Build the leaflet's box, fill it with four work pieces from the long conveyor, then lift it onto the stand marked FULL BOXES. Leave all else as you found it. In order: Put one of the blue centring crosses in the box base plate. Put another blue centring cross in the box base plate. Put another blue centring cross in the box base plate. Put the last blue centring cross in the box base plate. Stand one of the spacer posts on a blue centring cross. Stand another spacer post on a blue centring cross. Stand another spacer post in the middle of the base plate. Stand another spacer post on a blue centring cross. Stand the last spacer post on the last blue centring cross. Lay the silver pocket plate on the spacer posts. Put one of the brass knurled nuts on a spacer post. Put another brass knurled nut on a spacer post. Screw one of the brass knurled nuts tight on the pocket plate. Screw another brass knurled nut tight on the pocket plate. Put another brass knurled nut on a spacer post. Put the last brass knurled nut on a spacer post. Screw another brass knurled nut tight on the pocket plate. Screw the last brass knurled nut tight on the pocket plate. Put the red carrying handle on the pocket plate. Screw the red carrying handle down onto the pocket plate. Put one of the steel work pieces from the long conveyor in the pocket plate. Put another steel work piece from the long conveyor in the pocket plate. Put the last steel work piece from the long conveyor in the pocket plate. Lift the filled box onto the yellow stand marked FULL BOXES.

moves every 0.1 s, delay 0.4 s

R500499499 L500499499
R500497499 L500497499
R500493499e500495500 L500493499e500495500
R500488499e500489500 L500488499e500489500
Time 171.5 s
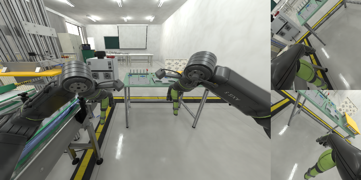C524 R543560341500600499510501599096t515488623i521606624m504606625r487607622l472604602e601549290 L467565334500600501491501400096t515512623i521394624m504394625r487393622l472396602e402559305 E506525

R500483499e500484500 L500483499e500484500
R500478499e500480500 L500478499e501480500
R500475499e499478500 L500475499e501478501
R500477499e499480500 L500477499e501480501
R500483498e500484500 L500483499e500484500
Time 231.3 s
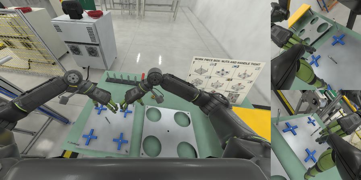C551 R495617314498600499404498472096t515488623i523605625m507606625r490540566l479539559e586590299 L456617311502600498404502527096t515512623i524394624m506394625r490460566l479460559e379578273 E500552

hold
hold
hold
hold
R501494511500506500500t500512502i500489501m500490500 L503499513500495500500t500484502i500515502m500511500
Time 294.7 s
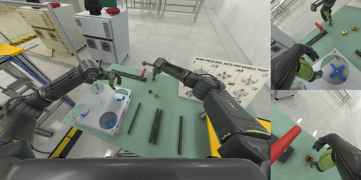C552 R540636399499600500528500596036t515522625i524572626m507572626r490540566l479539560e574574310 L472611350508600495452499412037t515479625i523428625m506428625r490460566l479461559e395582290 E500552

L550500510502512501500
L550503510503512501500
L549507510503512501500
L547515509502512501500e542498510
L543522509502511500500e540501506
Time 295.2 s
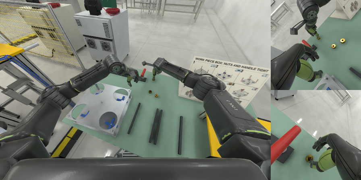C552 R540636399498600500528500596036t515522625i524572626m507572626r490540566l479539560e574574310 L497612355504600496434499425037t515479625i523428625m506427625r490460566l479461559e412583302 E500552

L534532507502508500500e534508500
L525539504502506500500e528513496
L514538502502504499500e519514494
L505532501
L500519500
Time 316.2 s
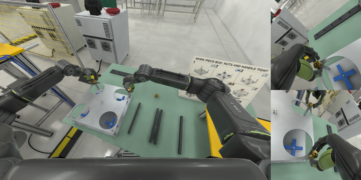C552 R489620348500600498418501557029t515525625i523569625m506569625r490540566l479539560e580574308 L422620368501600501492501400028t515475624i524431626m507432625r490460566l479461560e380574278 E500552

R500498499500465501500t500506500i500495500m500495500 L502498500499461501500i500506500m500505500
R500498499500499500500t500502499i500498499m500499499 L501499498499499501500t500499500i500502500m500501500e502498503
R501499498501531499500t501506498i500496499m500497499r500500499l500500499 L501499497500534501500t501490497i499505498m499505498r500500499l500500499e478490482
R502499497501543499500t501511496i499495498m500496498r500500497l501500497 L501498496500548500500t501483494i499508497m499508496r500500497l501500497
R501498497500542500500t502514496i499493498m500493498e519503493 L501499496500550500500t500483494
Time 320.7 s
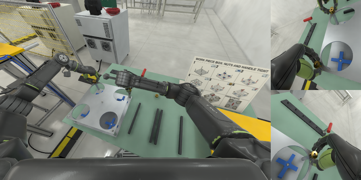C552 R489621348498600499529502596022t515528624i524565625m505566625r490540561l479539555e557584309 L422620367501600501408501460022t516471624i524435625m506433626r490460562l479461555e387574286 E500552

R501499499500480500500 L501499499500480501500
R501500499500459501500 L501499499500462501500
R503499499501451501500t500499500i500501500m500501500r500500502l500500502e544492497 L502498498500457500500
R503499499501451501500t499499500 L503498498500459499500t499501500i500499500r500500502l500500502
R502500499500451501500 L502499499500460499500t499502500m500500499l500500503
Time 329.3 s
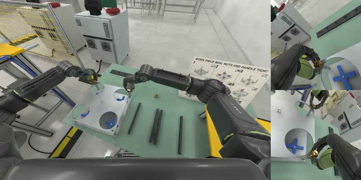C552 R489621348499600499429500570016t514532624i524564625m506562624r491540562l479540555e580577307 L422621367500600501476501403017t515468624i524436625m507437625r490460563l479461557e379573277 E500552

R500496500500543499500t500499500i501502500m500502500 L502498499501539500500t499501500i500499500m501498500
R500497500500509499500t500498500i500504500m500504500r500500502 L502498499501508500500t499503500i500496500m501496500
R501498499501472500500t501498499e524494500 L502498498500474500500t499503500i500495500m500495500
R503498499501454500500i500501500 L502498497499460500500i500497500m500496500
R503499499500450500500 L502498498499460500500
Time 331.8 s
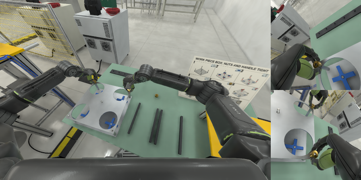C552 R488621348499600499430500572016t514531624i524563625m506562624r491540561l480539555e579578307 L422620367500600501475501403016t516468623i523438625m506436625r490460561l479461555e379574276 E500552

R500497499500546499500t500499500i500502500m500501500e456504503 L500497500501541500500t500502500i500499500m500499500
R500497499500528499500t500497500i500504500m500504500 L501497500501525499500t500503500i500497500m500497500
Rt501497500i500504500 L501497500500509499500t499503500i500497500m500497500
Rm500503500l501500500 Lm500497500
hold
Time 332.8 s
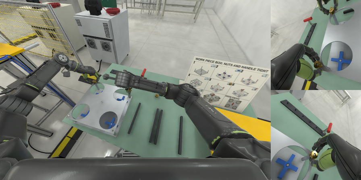C552 R488621349499600500528501596026t514527624i524567626m506567625r491540560l479539555e556585309 L422620368501600502409502459025t516472624i524434625m506432626r491460560l479461555e387575286 E500552

R502500499500450501500m500501500 L503499499500460499500
R502499499500452501500r499500502 L502499500500460499500i500499500r499500502
R501499500500455501500l500500501 L501499500499459499500
R501499500500457501500r500501501 L501499499499456499500
R501498499500458501500r500501501 L501499500500452500500r500499501e516508519
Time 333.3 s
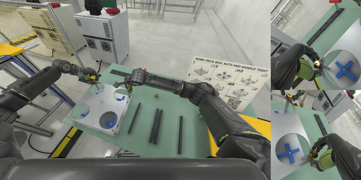C552 R488621349499600499445501584027t515526624i524568626m506568625r491540564l479539559e576581307 L422620368500600502459502409028t515474625i524432626m506432626r491460564l478461559e379573277 E500552

R502498499500457502500t500501500i500497500m500498500 L501498501500448500500t500496500i500502500m500503500
R501498500500455502500t500504500i500494500m500496500 L501498501499446500500t500494500i500504500m500506500
R501499500500454501500 L501499500499447500500t500494500i500505500
R500498499500480501500t500504500i499496499m500496500 L501498499499478501500i500505500m500504500
R501499498501519500500t500503500i499499499m500501500 L501499498499521501500t501495499i500501500m500503499e487494490
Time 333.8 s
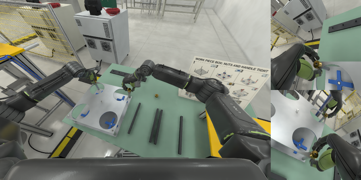C552 R488621349500600499403500526028t515526624i524568626m506569625r490540566l479539560e579577308 L422621368501600502532502405028t515474625i524431625m506432626r490460566l478461559e382576280 E500552

R502499497501540499500t500505499i499496499m500498499 L501499496500545501500t501489496i499503499m500506497r500500497l501500498
R501498497500542500500t501513496i499491498m500494498r500500497l500500498 L501498496500551501500t500485495i499504498m500507496
R500498500500541500500t502520492i498487496m500488495l501500497 L500499498500550500500t498491497i499503499m500507497r500500497l501499497
R501499500500542500500t503519493r500500497 L500498499500548500500m499509497r500500497
R501498500500543500500t503518494i498489497m499490496r500500497l501501497 L500498499501545500500t498489496i500504498m499509496l501500498
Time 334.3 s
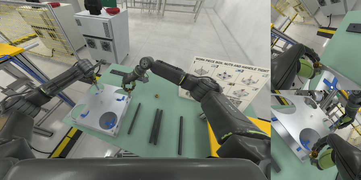C552 R488621348499600499400499503020t515530624i524564625m506565625r490540566l479539560e573576309 L422620368500600502558501418018t517469625i524437625m506436626r490460566l478461559e390579287 E500552

R501498500500545500500t503517495r500500497 L500498499501542500500t498488496i500505498r500500497l500500498
R501498500500548500500t503516495i498490497m499491497r500500497l500500498e479507504 L499498499501541500500t497487496m500509497l500500498
R501498500500549500500t502515495i498491497m500492497r500500497l500500498 L499497500501540500500t497485495i499506499m500510496r500499497l500500498
R501498500500550499500t501509497i499494498m500496498r500500499 L500497501501540500500t498491497i499503499m500506498r500500499
R501498499500550499500t500502500i500499500m500499500r500500501l500500501 L500497501500543500500t500498500i500501500m500501500r500500501l500500501
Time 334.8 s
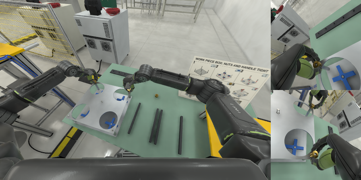C552 R488621348499600498431501572016t515532623i524561625m506563624r490540562l479540556e579577308 L422621367500600501474501404016t517467624i523438624m506436625r490460561l479460555e380574277 E500552

R501498499500538499500t499499500i500502500m500502500e465503503 L500497501501535499500t500502500i500498500m500498500
R501498499500501500500t500497500i500504500m500504500 L501497501501501499500t499504500i500496500m500496500
R502498499501466500500t500496500i500504500m500505500 L502498500500470500500e486494484
R503499498501452500500m500503500 L503498498500460499500
R502499498500449500500m500500499 L503497498500460499500t500501500i500501500
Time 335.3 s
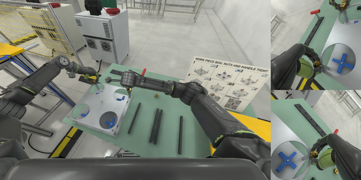C552 R488621348498600499518502598018t515530624i525562626m506564625r490540560l478540555e560582310 L422621367500600501413501451018t519469624i524437625m506435626r490460560l478460554e385574284 E500552

R501500498500449501500i499503500m500499500r500500502l501500502 L502499498499459499500t500501500e496505491
R501499499500450501500m500500501r500500503l501499502 L501499500500458499500t499502500i500501500r500500502l500500502
R501499499500453501500m501501501r500501503l500499502 L501499500500456499500i500498501l501501503
R500498500500456502500t500499500r500500502l500500502 L501499500500454500500t498502500i500497501r500500502
R501499500500458502500r500500502l500500502 L501499500500452500500r500500502l501501502
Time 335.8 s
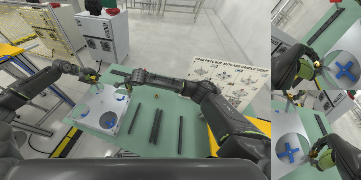C552 R488621349500600499452501588026t515526624i525566626m506567624r490540561l478540555e573579309 L422621368500600501453501411024t517472624i523434624m506432626r490460560l478460555e379572278 E500552

R501498499500458502500t500503500i500495499m500496500r500500502l500500502 L501498501500450500500t499497500i500503500m500504500r500500504l500500503
R501498499500457501500t500504500i500493499m500495500 L501498501499449500500t500496500i500505500m500505500l500500502
R500498499500456501500t500504500i500494500m500495500 L501498500499450500500m500505500
R500499499500481501500t500504500m500500499 L501499499499479500500t500497500i500503500m500504499
R501499499500517500500t500501500i499500500m500498499 L501499497499519501500t500496499i500502499r500500499e487494491
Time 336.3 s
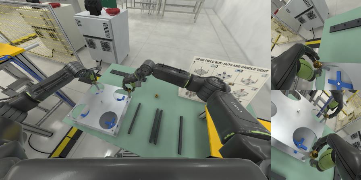C552 R489621349500600499403500524028t515525624i524569626m507568625r490540565l479539559e579575309 L422621368501600502535502406027t515474624i523432625m506432626r490460564l479461558e383577280 E500552

R502499498501539500500t500510497i499496498m500495498r500500499l501500499 L501499496500543501500t501487496i499506498m500508497r500500497l500500498
R501499497501543500500t502517495i498491497m499490497r500500497l501500497 L501499496500550501500t501479493i499509497m500510496l501500497
R501498499500542500500t502518494i498490497m499489496e513504494 L501499497500551501500t500482494r500500497
R501498500500541500500i498490497m499488496r500500497l501500497 L500499498500549500500i499510497m500511496r500500497l501499497
R501498500500543500500t503516495m500489496r500500497l501500497 L500498499500546500500t499486495i498508497r500500497
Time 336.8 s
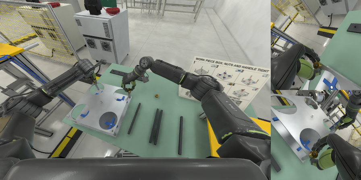C552 R488621348499600499400499509018t515530624i524563625m507564625r490540566l479539559e576575309 L422620368500600502552502415017t516469624i523438625m506436626r490460565l479461559e387579284 E500552

R501498499500545500500i499491497m500491496 L500498499501542500500t499486496m499510496r500500497l500500498
R501498499500547500500t502514496m500492497r500500497l500500498 L500498499501540500500t499487496i499507498m499509496r500500497l500500498
R500498499500549500500t502513496i499492498l500500498 L500498499500540500500t499487496i499506498l500500498
R500497499500550499500t501509497i499495498m500495498 L500498500500541500500t499492498i499504499m500505498
R500497499500550499500t500502500i499499500m500499500r500500501l500500501 L499498500501543500500t500498500i499501500m500501500r500500501l500500501
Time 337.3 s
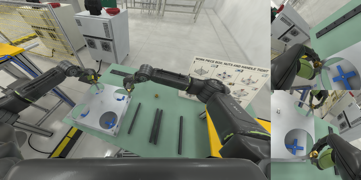C552 R489621348499600498430500572016t515532624i523562625m506563625r491540561l480539555e579577308 L422621368499600501475501403015t516468624i523439625m507436626r490460561l479460555e380574277 E500552

R500497499500545499500t500499500i500502500m500502500 L500498500501540499500t500501500i500498500m500498500
R500497499500527500500t500497500i500504500m500504500 L501498500500525499500t499503500i500497500m500496500
R501499499500509500500t500497500i500504500m500504500 Lt499504500i500497500m500496500
L502498499500502500500
R501499498m500501500 L502498499
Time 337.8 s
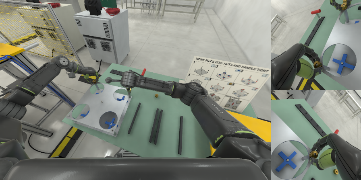C552 R488621348498600499513501599018t515530624i524563625m506564626r491540560l479539554e563583309 L422621367500600502415501447017t518469624i523438625m506436626r491460559l479460554e384574282 E500552

Rt500499500i500501500m500501500r500500502l500500502 Lt499501500i500499500m500499500r500500502l500500502
Rt500498500i500501500r499501503l500500503
Ri500501500r499501503 Li500499500r500500502
Rr500500502l500500503 Lt499501500i500498500r500500502l500500502
Rr500500502 L500499499l501501503
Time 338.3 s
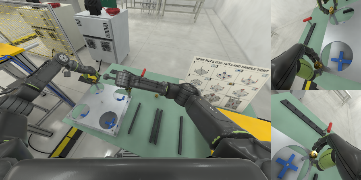C552 R488621348498600499528501596025t515527624i524567625m506568625r491540560l479539555e557584309 L422620368500600502408501460025t517473624i523435625m506432626r491460560l479460554e387575286 E500552

Rr500500502 Lt499501500r500500502
Rr500500502 Lr499500502l500500502
Ll500500501
Lr500500502
R501499499500486500500e512494502 L501498498500488500500
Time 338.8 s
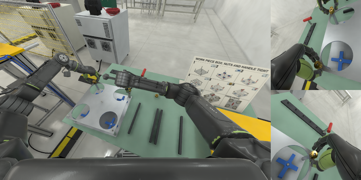C552 R488621348498600499528501596028t514525624i524568625m506568626r490541565l478539559e557584309 L422621368500600502408501460028t516474624i523432625m506431626r491460563l479461558e387575287 E500552

R501500499500465500500 L501499498500470500500
R503500499500452500500 L501499498500460500500e480494476
R503499499501448501500 L503498498500459499500
R503498499501448501500 L503497499500460499500
R502499499500450501500 L502499499500462499500
R501499500500453501500 L501499499500462499500
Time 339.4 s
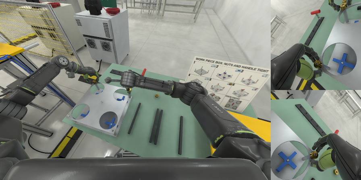C552 R488621348499600498495502600028t514525624i524568625m506568626r490540566l479539559e563582309 L422621367500600501423501436028t515475624i523432625m506431626r490460566l479461560e384575282 E500552

R501499500500456501500 L500499499500460499500
R501499500500458501500 L501499500500457500500
R502498500500458502500 L502499500499454500500
R501498500500457502500t501505500i500495500m500495500 L502498500499452500500t500496500i501504500m501506499
R501499500500455501500 L501498500500451500500
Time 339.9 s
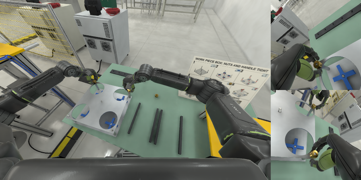C552 R488621348500600499418501557028t514525624i524568625m506568626r490541566l479539559e579577308 L422621367500600502485502401028t515475624i523432625m506431626r490460566l479461560e379573276 E500552

R500499499500465501500i500494500m500494500 L501499500500463500500t500496500i500504500m500505500e524507523
R500499499500499500500t500500499i499498500m500499500 L501499499499499500500t500496500i500504500m500499500
R501499498501531499500t500507498i499496499m500497498r500500499 L501499497499533501500t500496499i499501500m499503499r500500499
R502499497501544500500t501516496i498494498m500494497r500500497l501500498 L501498496500547501500t501486496i499505498m500507497r500500497l500500498
R501498498500544501500t501517495i499492497m500492496e519504493 L500498497501549501500t501479492i498509496m499511495l501500497
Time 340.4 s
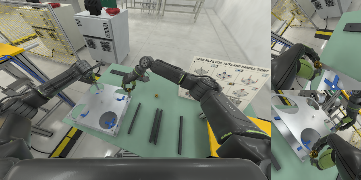C552 R488621349499600499402499483020t515529624i524565626m506565626r490541566l479539559e572576310 L422620368501600503565502424021t515471624i524436625m507435625r490460566l479461560e388579286 E500552

R501498500500543500500t503517495i498491497m500490496r500500497l501501497 L500498498501547500500t500483494m500511496r500500497
R500498500500543500500t503515495m500491496r500500497 L500498499501544500500i499511497m500512496r500500497l501499497e489488489
R500498500500544500500t503514495i498492497r500500497l501500498e492510499 L500497499501540500500t500483494r500500497
R500498500500547500500t502514496m500493497r500500497l500500498 L500497499501538500500r500500497l500500498
R500497500501550500500t502514496i499493498r500500497l500500498 L500498499501539500500t500484494i498509497r500500497l500500498
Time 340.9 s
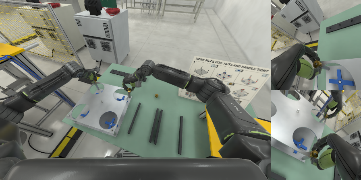C552 R489621349499600499411500546016t514532624i524563625m506563625r490540563l479539557e580576308 L422621367500600501499501400016t517467623i523437625m506436625r491460563l479461557e380574277 E500552

R500497500501552500500t501511497i499495499m500494498 L500498499501540500500t500488496i498507498m499509497
R500497500500553500500t501505498i500498499m500498499r500500501l501500500e456508505 L500497500500542500500t500495499i500503499m500503499r500500501l500499500
R500497500500549500500t500499500i500501500m500501500l500500501 L500497500500540500500t500501500i501499500m500499500l500500501
R501497500500514499500t501498500i500503500m500503500 L501497499501511500500t500502500i501497500m500497500
R501498499500473499500t501498500i500505500m500504500l500500501 L502498499501477500500t499503500i500496500m500495500
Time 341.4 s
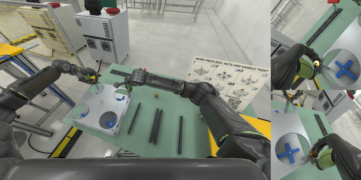C552 R488621349499600499470501595017t515531624i524562625m506563625r490540559l479540554e573581308 L422621367500600502438501422016t517467624i524438625m507436625r491460559l479460554e379572277 E500552

R503499498500452499500e541489498 L502498498500461500500m500496500
R503500498500447500500 L503498498500460500500t499502500r500500501l501500501
R502500499500447500500 L502498499500460499500t499502500i499498500r500500502l500500502
R501500499500449501500m500501500r500500502l500500502 L502500500500461499500t499503500
R500500500500453501500t500499500i500501500 L501500500499460499500r499500502l500500502
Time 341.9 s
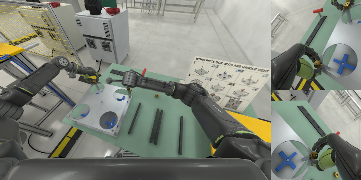C552 R489621349499600499490501600024t515527624i524566625m506566625r491540560l479540555e565584308 L422621367500600502426501432023t517471624i525434625m507432626r491460560l479460554e383573281 E500552

R501499500500456501500r500500502l500500503 L501499499499458499500r499500502
R501499499500457501500t500498500m500501500r500500502 L501498499500456500500r500500502l500500502
R501498499499458502500t500501500i500499500m500498500r499500503l500500503 L502498500500454500500t499499500i500501500m500503499r500499503l500501503
R501498499499456501500t500504500i500497500m500496500 L501498501500452500500t499496500i500504500m500506499e525509528
R501499499500454501500r500500502 L501499500499451500500m500505500
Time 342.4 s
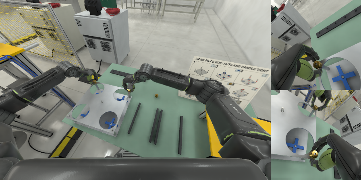C552 R488621349500600500415500553026t515527624i524568625m506568625r491540562l479540557e579578307 L422621367501600501492501400028t516474624i524432625m507431626r490460563l479460557e379572277 E500552

R500499499500478501500i500497500m500496500 L501498499499476500500t500497500i500504500m500504500
R500499499500515500500t500503500i500497500m500501500 L501499498500515501500t500497500i500504500m500499500
R501499498501538499500t500499500i500497500 L501499497500540501500t500501500i500499500m500501499
R501498497501543500500t501508498i499497499m500496499r500500499l501500499 L501498496500548501500t501491498i500503499m499505498r500500499l500500498
R501499498500543501500t503519494i498492498m500489497r500500497l501500497e515506493 L500498498500548500500t501482494i499508497m499510496r500500497l501500497e480486479
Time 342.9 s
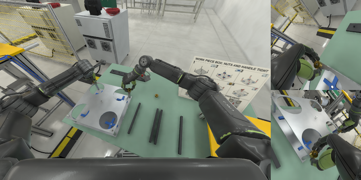C552 R488621349499600499402498478021t515529624i524565625m506565625r490540566l478539560e570576310 L422621368501600502568501427021t515471624i524435625m507435625r490460566l478461560e389577287 E500552

R501499500500543501500t503526490i498489496m499486494 L501499499500546500500t502477492i498513496m499513495
R501499500500545500500t503523491m499489495r500500497l500500497 L501498499501544500500t502480493r500500497l501499497
R501498500500548500500t502522492m500489495r500500497l500500498 L501498499501542500500r500500497
R500498500500550500500t502521493m500490496r500500497l500500498 L501498499501539500500t501481493r500500497l501499498
R500498500500552500500t502520493i498491497r500500497l501501498 L501498499501539500500t501483494m501510496r500500497l500500498
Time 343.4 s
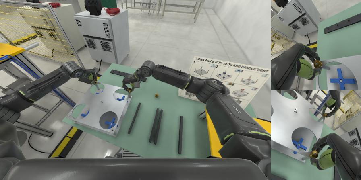C552 R489621349499600499410499544016t515532623i524563625m506563625r490540564l479540558e579577308 L422621368500600501502501400017t516467623i524436625m506436625r490460564l479461558e381574279 E500552

R500498500500554500500t501511497i499495499m500495498r500500499l500500499e458506507 L501498499501541500500t500490497i499506498m500506498r500500499l500500499
R500498500500553499500t500501500i500499500m500499500r500500501l500500501 L501498499500543500500t500499500i500501500m500501500r500500501l500500501
R501497500500543499500t501499500i500502500m500502500 L502498499501537500500t500502500i500498500m499498500
R501498499500523499500t501497500i500505500m500504500 L502498499501520500500t500503500i500496500m500496500
Rr500500501 L502498498
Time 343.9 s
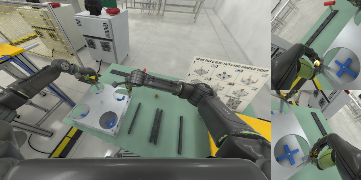C552 R488622348498600499480501598016t515532624i524562624m506562625r491540560l479540555e571583308 L421621368500600502432501427016t516467623i524436625m506437625r490460560l479460554e380572278 E500552

Ri500502500 Li500498500
hold
R501499499500491500500t500499500m500501500r500500501l500500501 L500499499500491500500
R501499500500472500500t500498500i500501500r500500502l500500502e525493501 L500499499500473500500
R502499499500458500500m500502500 L502499498499461500500
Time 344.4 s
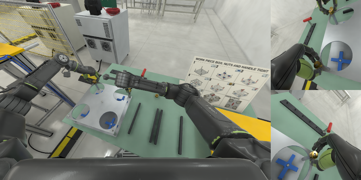C552 R488621349498600500529501596024t515527624i524567625m506566625r491540562l479540556e557585309 L422621367501600502408502461024t516471624i524432625m505433625r490460561l479460555e387573286 E500552

R502499498500453501500i500502500r500500502l500500502 L503498498500459500500t500502500r500500502l500500502
R502499499499453501500r500500502 L503499499500461500500t499503500m501499500l500501502
R502499500500453501500 L502499499500462499500r500500502l500501503
R501499500500454501500r499500501l501499501 L501499500500461499500i500499500r500500502l500500502
R501499499500455501500 L501500500500458499500t500501500r500500502l500500502e506511504
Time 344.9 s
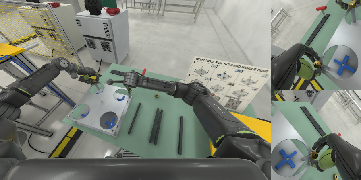C552 R488622349499600499485501599027t515526624i524567625m506568625r491540564l478540558e566583309 L422621367500600501432501427024t516471624i524432625m505433625r490460561l479460555e382572280 E500552

R502498499500457501500r500500501 L502499500500454500500t500501501r500500502
R502498499500458502500 L501499500499449500500
R502498500500459502500t500504500i500497500m500496500 L501498501500447500500t500496500i500504500m500505500
R501499500500458501500 L501499501500446500500t500494500
R500499499500464501500m500496500 L501498500499456500500i500505500m500505500
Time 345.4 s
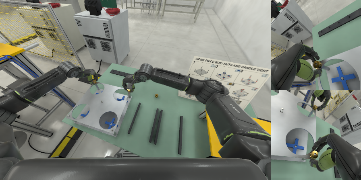C552 R488621349500600499416501554028t515526624i524568625m506569625r490540566l479539559e579578308 L422621367501600502500502400028t515474624i524431625m506432625r490460565l478461559e379573277 E500552

R500498498500495501500t500503500i500497500m500501500 L501498499499494500500t500496500i500505500m500499500e505499506
R501499498500527499500t500503500 L501499498499533501500t501491497i499504499m500505498r500500499l501500499
R502499497500541499500t500499500i500497500 L500498496500551501500t501482493i499507497m500510496r500500497l501500497
R501498498501541500500t501505499i499499500m500496499r500500499 L499499496501553501500t500480492i499507497m500511495
R500499500500540500500t502516495i498494498m500491497r500500497l500500498 L499498498501550500500t499483494m499512495r500500497l501500497
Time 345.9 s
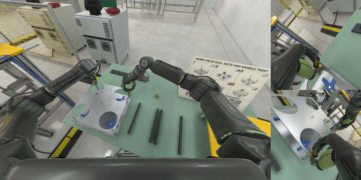C552 R488621349498600498400498495021t515529624i524565625m506565625r490540566l479539560e573576309 L422621368501600502571501429020t515470625i524437625m506435626r490460566l478461560e391580288 E500552

R500499501500541500500t503526490i498488496m500487495l500500497 L499498499500546500500t498484495i498508498m499513495r500500497l501500497
R500499500500543500500i498488496r500500497l501500497e490504502 L499498500501543500500
R500498500500547500500r500500497l501501497 L499497500501541500500i499506498r500500497l500500498
R500498500500549499500t502523491m499490496r500500497 L498498500501540500500
R500498500500550499500t502517494i499492497m500492497l500500499 L499498500501542500500t498489496i499503499m500508497l500500499
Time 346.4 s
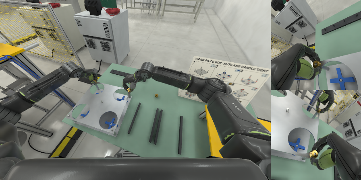C552 R489621349499600498419500558017t515532624i524564625m506564624r490540564l479539558e580576308 L422621368500600501495501400015t518467623i524439624m506435625r491460562l479461556e381575278 E500552

R500498501500550499500t501506498i500497499m500497499r500500501l500499501e458506506 L499497501501544500500t499496499i499501500m500503499r500500501
R501498500500544499500t500499500i500501500m500501500r500500502 L499497501501540500500t500501500i500499500m500499500l500500501
R501498500500510499500t500498500i500504500m500503500 L500497501501509500500t499503500i500497500m500497500e505499508
R501498500500474500500t501498500m500503500 L501498501500475500500t498504500i500496500m500496500
R503499499500457500500i500501500 L502498499500461499500m500497500
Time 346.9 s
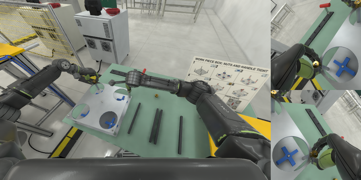C552 R488621349498600498492502600017t515532624i524563624m506563624r491540561l479539555e569580310 L422622367500600501427501432015t517468624i523439624m506436625r491460559l479461553e381574279 E500552

R503499498500452500500 L503498498500461499500m500499500
R502499498500451500500e532488496 L502498499500461499500t499501500i500499500r500500502l501500502
R501499499500452501500t500498500i500501500m500501500r500500502l500500502 L501499499500460499500t499502500i500498500r499500503l500500503
R501499500500454501500i500502501m500501501 L501499499500458499500t499502500r499499503
R501500499500457501500 L501499500500456500500t499502500m501500500r500500503l500500503
